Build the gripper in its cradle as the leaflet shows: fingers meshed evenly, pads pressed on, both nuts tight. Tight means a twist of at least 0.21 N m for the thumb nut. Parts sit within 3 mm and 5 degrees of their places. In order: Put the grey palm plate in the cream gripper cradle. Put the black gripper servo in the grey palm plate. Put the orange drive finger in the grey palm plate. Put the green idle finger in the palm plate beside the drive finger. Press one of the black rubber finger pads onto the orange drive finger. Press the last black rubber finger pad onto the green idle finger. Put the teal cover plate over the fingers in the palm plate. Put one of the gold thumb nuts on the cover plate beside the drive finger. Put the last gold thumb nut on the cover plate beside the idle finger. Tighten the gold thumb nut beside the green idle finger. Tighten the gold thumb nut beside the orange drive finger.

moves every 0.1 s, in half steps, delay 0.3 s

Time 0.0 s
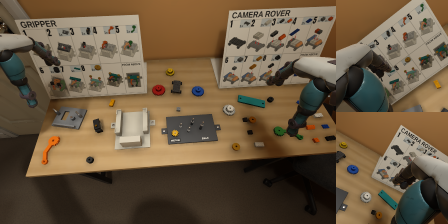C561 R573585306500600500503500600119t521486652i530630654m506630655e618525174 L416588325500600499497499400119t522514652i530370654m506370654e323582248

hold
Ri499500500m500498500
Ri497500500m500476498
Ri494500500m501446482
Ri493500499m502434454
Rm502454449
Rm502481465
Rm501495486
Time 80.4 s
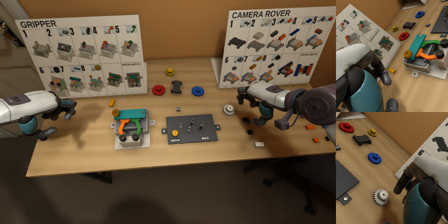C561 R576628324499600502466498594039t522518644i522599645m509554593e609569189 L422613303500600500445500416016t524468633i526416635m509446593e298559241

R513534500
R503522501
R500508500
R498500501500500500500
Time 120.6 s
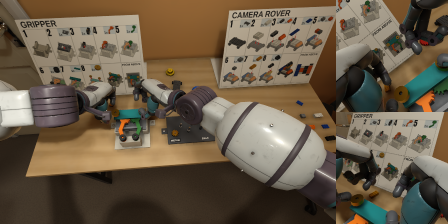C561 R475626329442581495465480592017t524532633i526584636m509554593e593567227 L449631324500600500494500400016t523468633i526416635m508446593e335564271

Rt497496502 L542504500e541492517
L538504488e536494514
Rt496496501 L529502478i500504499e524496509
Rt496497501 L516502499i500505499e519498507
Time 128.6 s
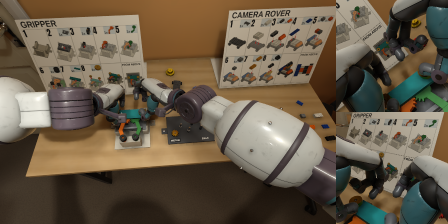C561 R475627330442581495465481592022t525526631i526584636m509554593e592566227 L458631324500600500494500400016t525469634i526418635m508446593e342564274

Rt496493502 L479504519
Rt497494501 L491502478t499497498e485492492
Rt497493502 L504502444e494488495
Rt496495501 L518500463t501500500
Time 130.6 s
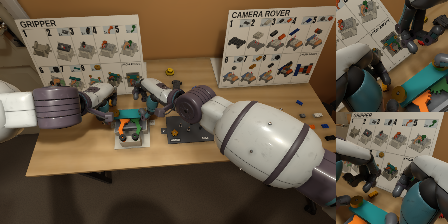C561 R474627330442581495465480592022t524527632i526584636m509554593e592567227 L451631325500600500494500400018t524470634i526416635m508446593e336566271

Rt496495501 L530502497
Rt496493502 L539504503i500502500
Rt497495501 L539504492
Rt496494502 L531502480i500504499
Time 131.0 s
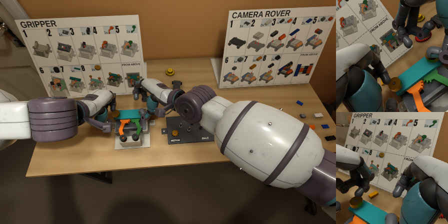C561 R474627330442581495465481592022t524526632i526584636m509554593e592567227 L451631319500600501494501400017t523467633i525414636m508446593e335564271

Rt496496501 L522502476e519492507
Rt496494502 L510502484i500505498
Rt496495501 Li500504499
Li500502499
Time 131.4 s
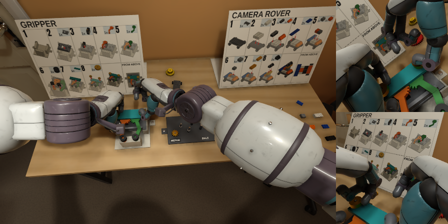C561 R475627330442581495465481592022t525526632i526584636m509554593e592567227 L458631317500600500494500400018t524468633i525413636m508446593e341565274

Rt495493502 Li500501500
L501502504
Rt496495501 L502502533
Rt496493502 L499502565i500499500
Rt496495501 L490502554e497500499
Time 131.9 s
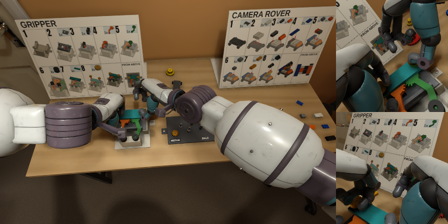C561 R475627330442581495465481592022t525527631i526584636m509554593e593567227 L459631315500600500494500400015t524468633i526418635m508446593e342564274

Rt496493502 L476502516i500498500
Rt496495501 L465500501
Rt495493502 L458502507
Rt496494501 L464502520
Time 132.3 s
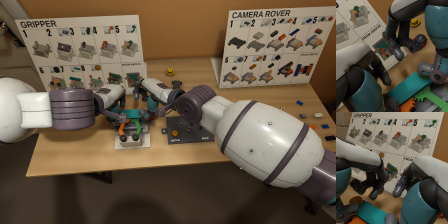C561 R475627330442581495465481592022t525526632i526584636m509554593e592567227 L458631324500600500494500400017t525468634i526417635m508446593e343565274

Rt496493502 L473504527t497498499
Rt497494501 L486504496
Rt497493502 L498504453t499496497e487494493
Rt497495501 L512504452t500499499e504492501
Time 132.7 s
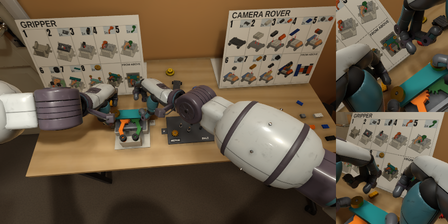C561 R474626330442581495465480592022t524527632i526584636m509554593e592567227 L450631325500600500494500400019t525470635i526416635m508446593e336565272

Rt496494502 L525500486t501500500e522496510
Rt497495501 L536502501i500501500e534494515
Rt497493502 L541504496
Rt497495501 L535502485i500504499
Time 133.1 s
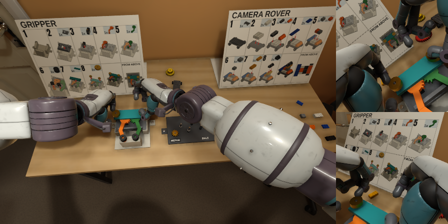C561 R474627330442581495465481592022t524527632i526584636m509554593e592567227 L451631319500600501494501400017t523467632i525414635m508446593e334565271

Rt496494502 L524502478i501505499
Rt496495501 L514502510
Rt495493502 L505502555i501504499
Rt496495501 L491502553i500501500e496502499
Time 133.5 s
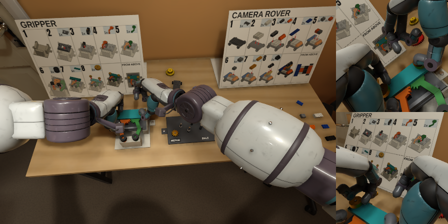C561 R475627330442581495465481592022t525526632i526584636m509554593e592567227 L458631318500600500494500400018t524467633i525413636m508446593e341564274

Rt496493502 L476502518i500499500e481496491
Rt496495501 L465500501e466496485
Rt495493502 L458502507t497499500
Rt496495501 L462504520t496499499
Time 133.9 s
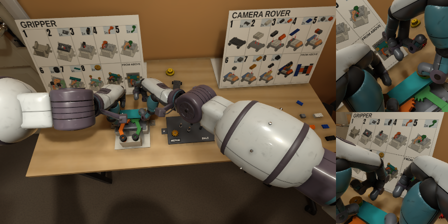C561 R475627330442581495465481592022t525526632i526584636m509554593e592567227 L458632324500600500494500400016t526468633i526418635m508446593e343565274

Rt496493502 L471504528t495498499
Rt497494501 L485504498t496497498
L497502451t498497498e487498493
L512502450t501499499e504494501
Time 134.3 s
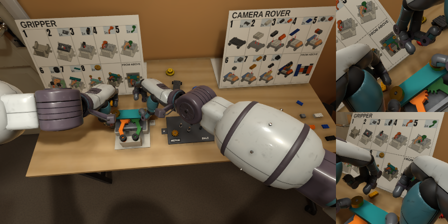C561 R474627329442581495465480592021t524527631i526584636m509554593e592567227 L451631325500600500494500400018t525470634i526416635m508446593e337565272

Rt496494502 L524500484t502500500e524492509
L536504501t502501501
Rt497495501 L543502497
Rt497494502 L537504484
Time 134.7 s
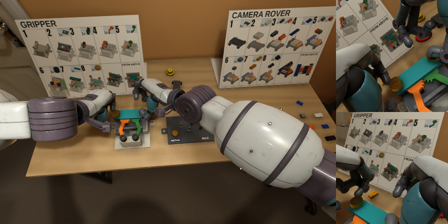C561 R474627330442581495465481592022t524527631i526584636m509554593e592567227 L450631319500600501494501400016t523467632i525415635m508446593e334565271

Rt497496501 L526502477i500505499
Rt496494502 L514502510i500504499
Rt496495501 L503502558e512500505
L490502554i500500499
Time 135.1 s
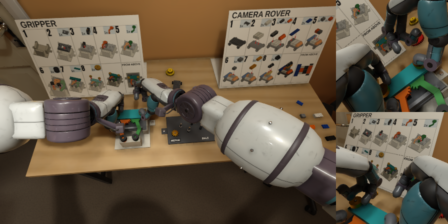C561 R475627330442581495465481592022t525526632i526584636m509554593e592567227 L458632317500600500494500400017t524468633i526414636m508446593e341564274

Rt496493502 L476502518i500499500
L465500501
Rt495495501 L458500507i500499501
L462502520t497498499
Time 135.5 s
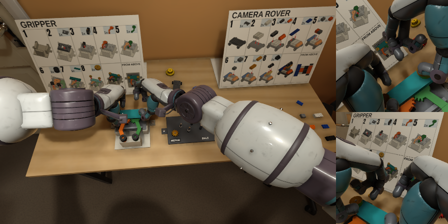C561 R475627330442581495465481592022t526527631i526584636m509554593e592567227 L458632324500600500494500400017t525469634i526417634m508446593e343565274

Rt496493502 L474504529t497497498
Rt497494501 L483504505t498497498e485496492
Rt497493502 L492502469e489490493
Rt497495501 L514500464
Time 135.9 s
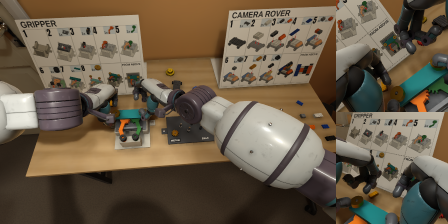C561 R474627330442581495465480592022t524527631i526584636m509554593e592567227 L450631325500600500494500400018t524469634i526416635m508446593e336566272

Rt496494502 L535502485t501500501
Rt497495501 L534502502t501501501
Rt497493502
Rt496495501
